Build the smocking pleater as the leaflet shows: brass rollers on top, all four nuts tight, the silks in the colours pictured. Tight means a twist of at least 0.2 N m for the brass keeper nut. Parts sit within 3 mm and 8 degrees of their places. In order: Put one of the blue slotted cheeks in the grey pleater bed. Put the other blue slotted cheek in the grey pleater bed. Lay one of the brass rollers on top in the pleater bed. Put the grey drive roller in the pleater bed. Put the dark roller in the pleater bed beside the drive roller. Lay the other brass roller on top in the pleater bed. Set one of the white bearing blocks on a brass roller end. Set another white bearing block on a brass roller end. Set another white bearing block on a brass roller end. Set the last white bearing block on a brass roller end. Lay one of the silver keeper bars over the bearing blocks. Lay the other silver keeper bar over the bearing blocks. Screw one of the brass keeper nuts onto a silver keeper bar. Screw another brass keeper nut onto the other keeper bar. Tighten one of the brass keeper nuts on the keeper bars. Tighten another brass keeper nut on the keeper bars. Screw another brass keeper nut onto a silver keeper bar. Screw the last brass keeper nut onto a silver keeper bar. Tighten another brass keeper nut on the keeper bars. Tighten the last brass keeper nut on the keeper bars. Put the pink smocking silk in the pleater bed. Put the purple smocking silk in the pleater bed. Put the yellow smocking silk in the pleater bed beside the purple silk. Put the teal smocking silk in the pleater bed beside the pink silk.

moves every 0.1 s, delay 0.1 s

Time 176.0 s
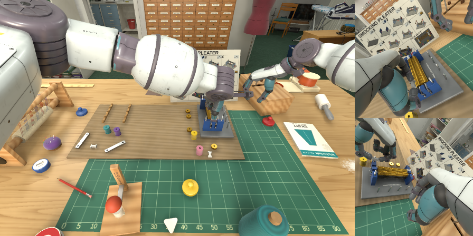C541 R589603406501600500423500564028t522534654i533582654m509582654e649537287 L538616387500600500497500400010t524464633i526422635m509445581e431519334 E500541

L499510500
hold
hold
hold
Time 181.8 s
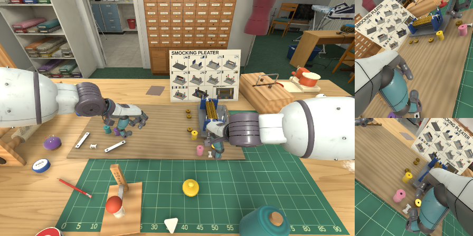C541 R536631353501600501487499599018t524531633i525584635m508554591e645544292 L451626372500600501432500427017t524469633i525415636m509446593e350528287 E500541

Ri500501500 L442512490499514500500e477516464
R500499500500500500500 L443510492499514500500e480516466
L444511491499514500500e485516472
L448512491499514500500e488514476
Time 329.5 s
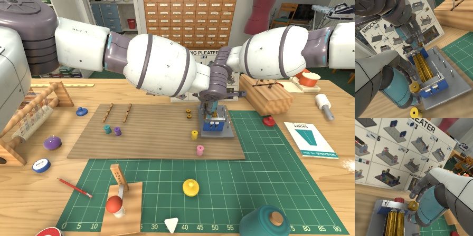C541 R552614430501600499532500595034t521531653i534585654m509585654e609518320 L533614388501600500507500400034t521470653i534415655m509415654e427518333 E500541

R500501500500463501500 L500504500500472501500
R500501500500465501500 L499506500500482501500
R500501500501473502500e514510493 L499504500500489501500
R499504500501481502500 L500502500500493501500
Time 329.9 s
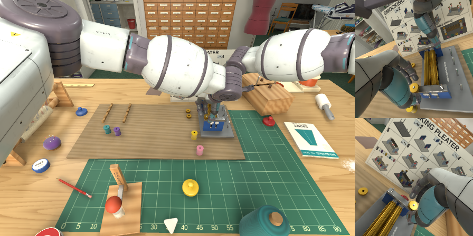C541 R552614429501600499483501599034t521531653i534585654m509585654e618521315 L533615387501600500540500409034t521470653i534415655m509415654e437520334 E500541

R500503500500488501500 L500499500500496501500
R500502500500493501500
R500500500500496501500
hold
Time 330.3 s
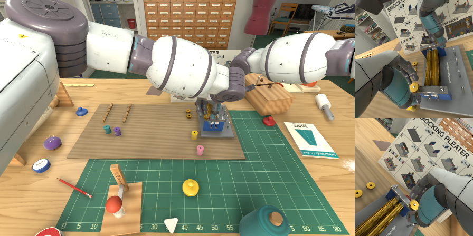C541 R552615429500600500468500595034t521531653i534585654m509585654e620524314 L533615388500600500545500411034t521470653i534415655m509415654e440521335 E500541

hold
Rm500499500 Lt500498500i500502500m500501500
Rt500503500i500496500m500496500 Lt500495500i500506500m500504500
Rt500504500m500495500 Lt500495500i500506500m500505500
Ri500495500m500495500 Lt500495500i500506500m500505500
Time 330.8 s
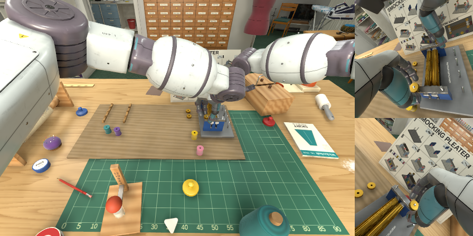C541 R552615429500600500467500595033t521531653i534585654m509584654e621524314 L533615388500600500545500411031t521468653i534417655m509416654e440521335 E500541

Rt500504500i500495500m500495500 Lt500500499i500506500m500505500
Ri500495500m500495500 Li500506499m500505500
Rt500503500i500495500m500495500 Lt500501500i500507500m500505500
Rt500499500i500495500m500495500 Li500501500m500505500
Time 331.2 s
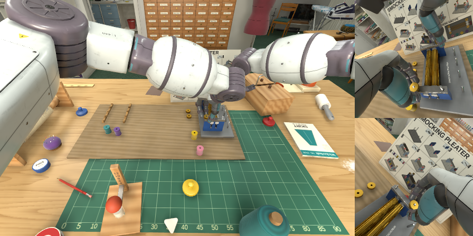C541 R552615429500600500468500595022t521536653i534578655m509578654e621524314 L533615388500600500545500411022t521466653i534425655m509423654e440521335 E500541

R500500500500501500500i500499500m500499500 L500500500500501500500m500505500
R500500500500508500500t501509498i499496498m500497498 L500500499500508500500t500495499i499504498m500501499
R500500500500517500500t502521494i498492497m499493496 L500500499500517500500t501486496i498509497m500504497
R499499500500523500500t503530490i498487495m499488494 L499500499500523500500t502479494i498513496m499507496e478495497
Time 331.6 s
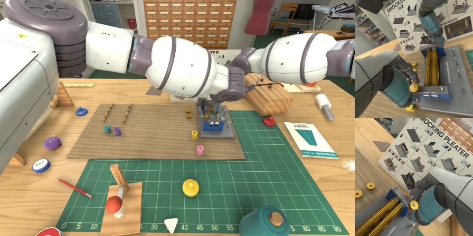C541 R552615429499600500471500596019t521536653i534576655m509575654e620524314 L533615388500600500542500409020t521467654i534426655m509427655e439520335 E500541

R499499500500524499500t504525492i498489496m499490496 L499500500500524500500t502477493i498515495m499510496
R499499500500518499500t506527491i498488496m499488495 L500500500500518499500t501476492i497517494
Rt508527491 Lt502473491i496519493m500509496
Rt510527491
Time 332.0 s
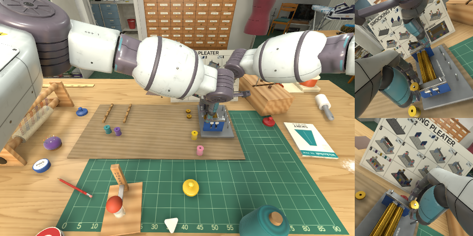C541 R552616429500600500500500600016t516538652i534574654m509575654e617520316 L533616388500600500513500401015t522463653i535426655m508430653e432520334 E500541

Rm499487494 Lt501474491
Lm499507496
R500499501500504500500 L501500499500504500500
R500499501500514500500e490494505 L501500499500514500500e489497498
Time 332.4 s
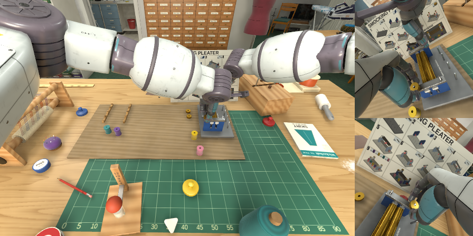C541 R552616429500600500502500600015t517539652i534574654m508575654e617520316 L533616388500600500512500401015t522463652i534426655m509430653e430520334 E500541

R500499500500520500500t511527491 L500500499500519500500
R498499500500514500500 L500499500500514500500
R498499501t512527490i497488495m500491496
R499499501
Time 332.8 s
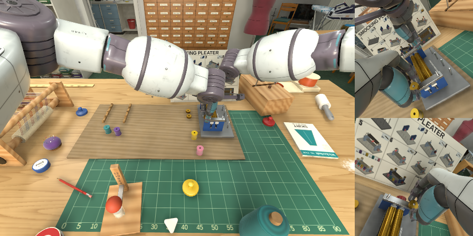C541 R553615429500600500520500598014t517539652i534574654m508572653e614519317 L533615387500600501493501400013t524462652i534425655m508430652e426519333 E500541

Lt498476492
Rt511523493i498489496m500493497 Lt498479494i497517494m500506498
Rt504510498i499495499m500497499 Lt499491498i499507498m500502499
Rt500499500i500500501m499500500 Lt500500499i500499500m500499500
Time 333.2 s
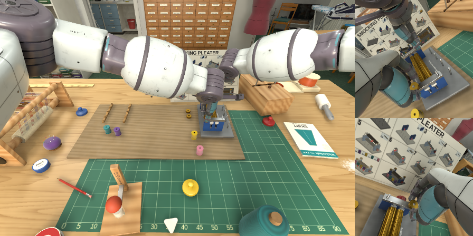C541 R552615429500600500521500598014t517539652i534575654m508572653e613519318 L533615388500600501492501400014t524462652i534426655m508430652e425519333 E500541

Ri500501500m500501500 L500500500t500500499
Lt500500499i499499500m500499500
Rt501500500i500501500m501501500 Lt500500499m500499500
Rt501499500i500503500m500502500 Lt500501500i500498500m500498500
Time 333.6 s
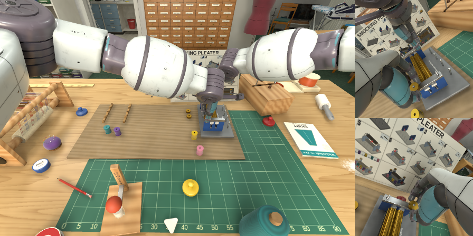C541 R552615430500600500521500598019t516536653i534576654m508574653e613518318 L533615388500600501492501400018t524464652i534424656m508428653e426519333 E500541

Rt502495500i500506500m500508500 Lt499506500i500493499m500492500
Rt504493500i500507500m501512500 Lt498509501i500487499m501486501
Rt504495500i500506500m501512500 Lt498506501i499491499
Rt503499500m501505501 Lt499502501i500497500m501494501
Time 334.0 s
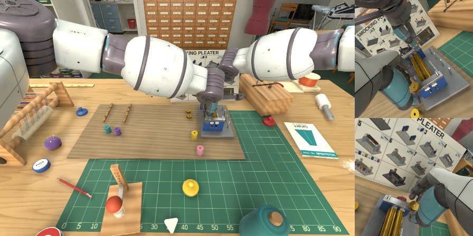C541 R552615430500600500521500598032t519530653i534583654m508583653e613518318 L533615388500600500492500400034t523471652i534414655m508417653e426519333 E500541

Rm500500501 Lt499498501i500502500
Rt501501501m500498501 L500499500
R500493500 L500494500
R500482500 L499486500t500499500
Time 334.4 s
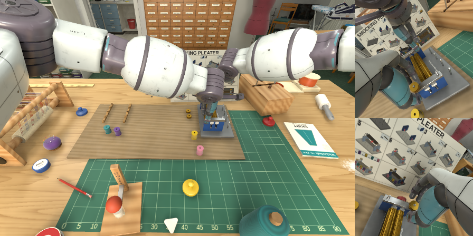C541 R552615430500600500521500598034t521530653i534585654m509586654e613519318 L533615388500600500492500400035t521470654i534415655m509414654e426519333 E500541

R498469499500498500500t500501500i500501500e503483495 L495476500e492485495
R495461498500495500500t501506499i499498500m500497499e503480493 L489471499e486480493
R490468496500490500500t500502500i500499501m500498500e505485493 L475477499e477484491
R486484494500484500500t500504499i500499500e507495495 L460487499e464490488
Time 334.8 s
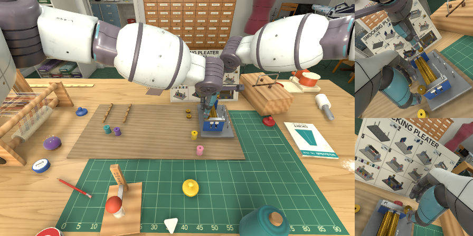C541 R551603429500600500517500599030t522533653i533584654m509584654e614513316 L530606387500600501492501400035t522470654i534415655m509414654e423514331 E500541

R483500493500481500500t500499500 L451496500e455496486
R483504494500480500500t500499500i500499500 L450498501499500500500e456498485
R482505494500480500500 L455498501e462497485
R483506493500480500500 L462499499e467498486
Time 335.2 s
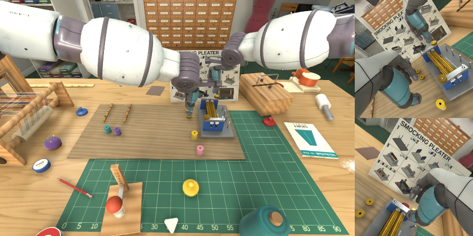C541 R545602426500600500490500600029t521534653i534583655m509583654e617512314 L511604387500600500492501400035t522470654i534415655m509414654e407511326 E500541

R483505492500480501500 L471498499e474498488
R483506492499480501500 L479499499
R483506493499480501500 L488499500
R483507493500480501500 L496500500
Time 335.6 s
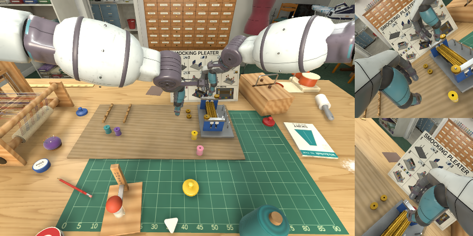C541 R537604424500600500463500593029t521533653i534583655m509583654e618516315 L500603387500600500492500400035t522470654i534415655m509414654e396511321 E500541

R484507493500481501500
R483506493500481501500
R483506493500480501500e497517505
R482506492499480500500
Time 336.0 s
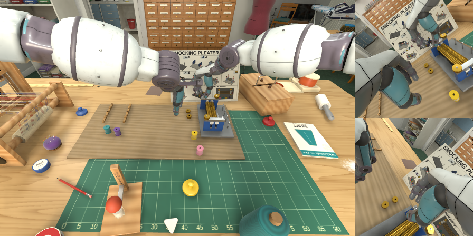C541 R530606420500600500439500579030t521533653i534583655m509583654e618523316 L499603387500600500492500400035t522470654i534415655m509414654e394511321 E500541

R482506493499480500500
R482506493500480500500
R483508493500480501500
R483507493500480501500
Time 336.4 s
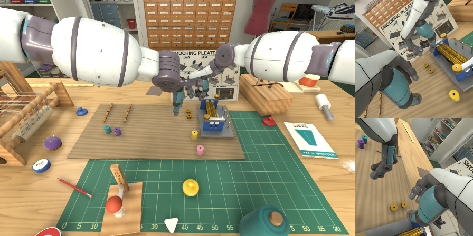C541 R523609417500600500419500559030t521533653i534583655m509583654e616531318 L500603387500600500492500400035t522470654i534415655m509414654e395511321 E500541

R483514493499482500500e487519508
R485524494499484500500e485521509
R489534496499488500500e487524507
R495539498500493500500e492526504
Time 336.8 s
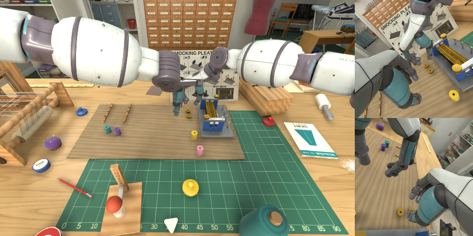C541 R517616415500600500407500538030t521533653i534583655m509583654e611539321 L500603387500600500492500400035t522470654i534415655m509414654e395511321 E500541

R499534499e495520502
R500526500e496514501
R500514500
hold
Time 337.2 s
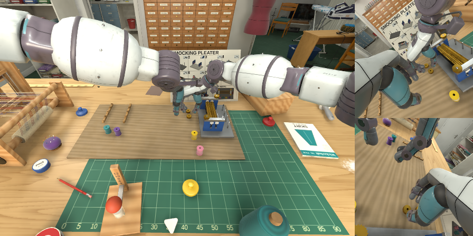C541 R516628415500600500406500534030t521533653i534583655m509583654e608548322 L499603387500600500492500400035t522470654i534415655m509414654e394511321 E500541

hold
hold
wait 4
L501499500
hold
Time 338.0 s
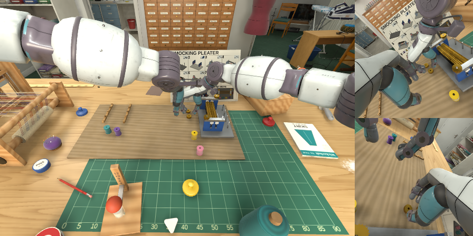C541 R516629415500600500406500534030t521533653i534583655m509583654e608548322 L500603387500600500492500400035t522470654i534415655m509414654e395511321 E500541

hold
hold
R500508500
R500516500
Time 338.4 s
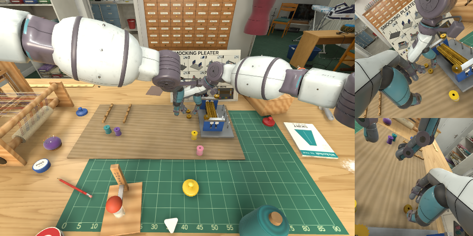C541 R516629415500600500406500534030t521533653i534583655m509583654e608548322 L500603387500600500492500400035t522470654i534415655m509414654e395511321 E500541

R500521500
R501517501 L500501501
R501510500
R500503500
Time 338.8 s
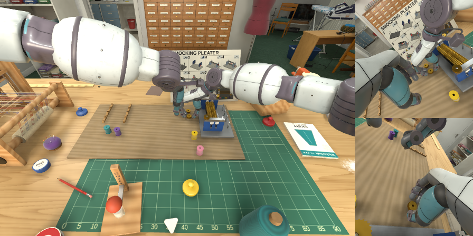C541 R516637414500600500406500534030t521533653i534583655m509583654e607553322 L500603387500600500492500400035t522470654i534415655m509414654e395511321 E500541

hold
Rt500501500i500498500m500498500
Rt500504500i500494500m500495500
Rt500508500i500491500m500492500
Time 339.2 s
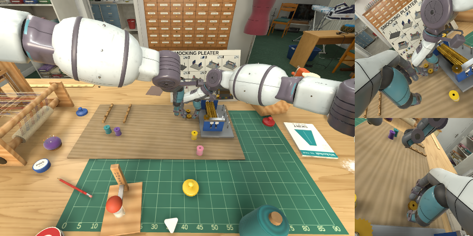C541 R516637415500600500406500534028t521534653i534582655m509582655e607553323 L500603387500600500492500400035t522470654i534415655m509414654e395511321 E500541

Rt500510500i500494500m500495500
R500500500t500501500i500494500m500495500
Rt500502499i499497499m500499499
Rt501507498i499495498m500496498
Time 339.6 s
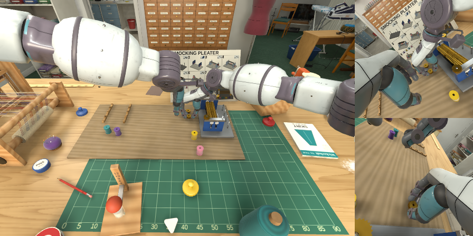C541 R516637415500600500406500534018t521538654i534576655m509577655e607553322 L500603387500600500492500400035t522470654i534415655m509414654e395511321 E500541

Rt502514496i499494497m500495497
Rt502514496
Rt502514496i499492498m500494498
hold
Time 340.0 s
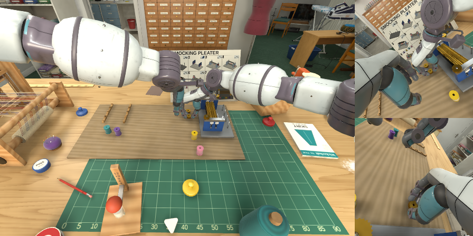C541 R516637415500600500406500534016t521539653i534575654m509576654e607553322 L500603387500600500492500400035t522470654i534415655m509414654e395511321 E500541

hold
R500490499e502492500
R501479498e505485499
R505466496e512479496
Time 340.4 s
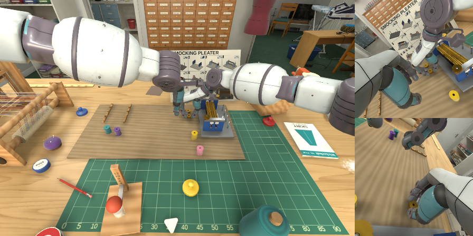C541 R516635414500600500406500534016t521539653i535575655m509576654e607553322 L500603387500600500492500400035t522470654i534415655m509414654e395511321 E500541

R512462491e518478492
R523462483500502500500e530476484 L500500499
R533464475500503500500e540476475
R540472469499503500500e545480469
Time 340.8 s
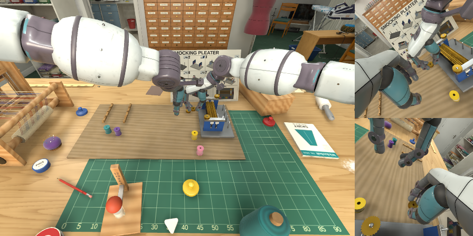C541 R522620410500600501407500536016t521539653i535575655m509576654e615543319 L500603387500600500492500400035t522470654i534415655m509414654e395511320 E500541

R542475467499503501500e545484466
R543478467499504501500e544486463
R543478468499504500500e541488462
R541481469499503500500e536490463
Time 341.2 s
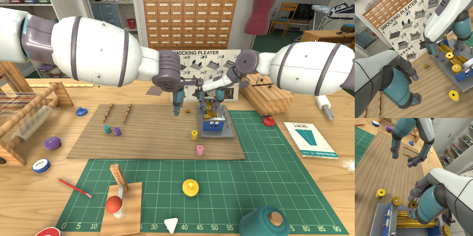C541 R539610397500600501409499541016t521539653i535575655m509576654e633536305 L500603387500600500492500400035t522470654i534415655m509414654e395511321 E500541

R536486472499503500500
R524497482
R513509491
R504512498
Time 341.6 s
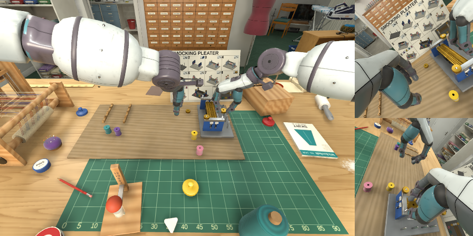C541 R551606387499600501410499544016t521539653i535575655m509576654e645533292 L500603387500600500492500400035t522470654i534415655m509414654e395511321 E500541

hold
hold
hold
Rt503513496
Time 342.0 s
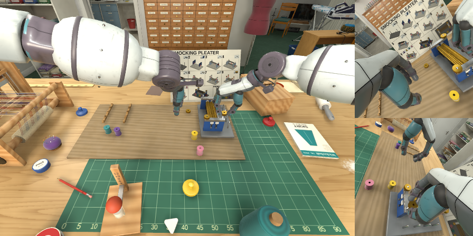C541 R552608387500600500410500544016t521539653i535575655m509576654e646535291 L500603387500600500492500400035t522470654i534415655m509414654e395511321 E500541

hold
hold
R499504500
R498507500
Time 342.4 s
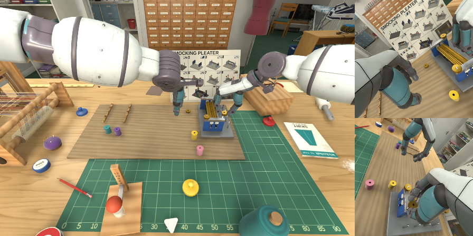C541 R552608387500600500410500544015t522539653i535575655m509576654e646535291 L500603387500600500492500400035t522470654i534415655m509414654e395511321 E500541

R499509500i498491497
R500507500
R500504500
R500502500
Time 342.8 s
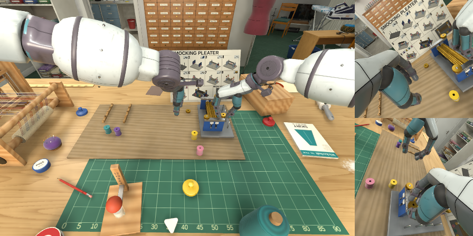C541 R551611387500600500410500544015t522539653i535575655m509575654e646536292 L500603387500600500492500400035t522470654i534415655m509414654e395511321 E500541

hold
hold
hold
L502505507500501500500t500497500i500502500m500502501
L506511516500503500500t500495499m500501500
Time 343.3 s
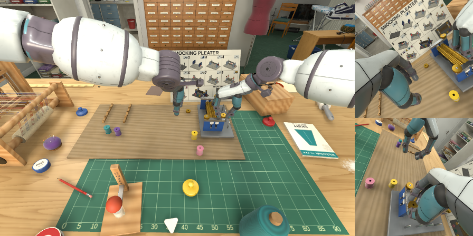C541 R551612387500600500410500544015t522539653i535575655m509575654e646536292 L500603387500600500492500400035t522470654i534415655m509414654e395511321 E500541

R500500500 L510519526500505500500t500498500e514513510
L513523533500507500500m500501500e518516512
L515527540500508500500e523519514
L517529543501508499500e526524515
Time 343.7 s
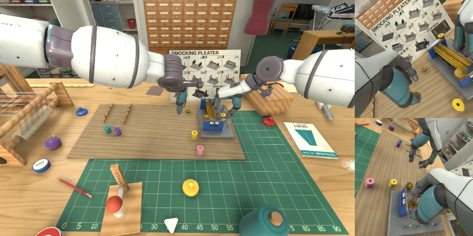C541 R551612387500600500410500544015t522539653i535575655m509575654e646536292 L504611398500600499484499401030t522467653i534417655m509416654e400515324 E500541

L518530545501509499500e528526515
L517529544501509499500e529527514
L516527541501508500500e529527512
L514522536501507500500e526524509
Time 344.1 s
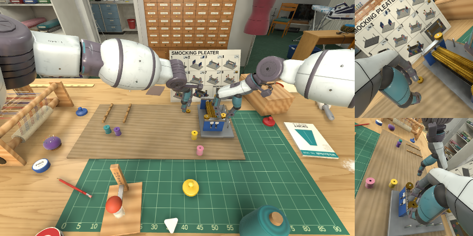C541 R551612387500600500410500544015t522539653i535575655m509575654e646536292 L511622416500600499472499404030t522467653i534417655m509416655e412525330 E500541

L510517527501505499500e521519507
L506512518501504499500
L503505510
hold
